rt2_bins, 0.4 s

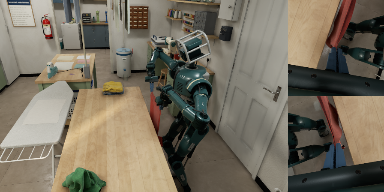R 298 -147 1058, 2 42 -91, 99 -11 -3, 2. L 297 162 1061, 2 -42 -91, -99 -12 3, 2. Base. Camera 662 1352 1790, -17 -87 -46, -98 18 2

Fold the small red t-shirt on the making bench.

0 128 128 119 128 128 128 255 128 128 118 128 128 128 255 128 128 128
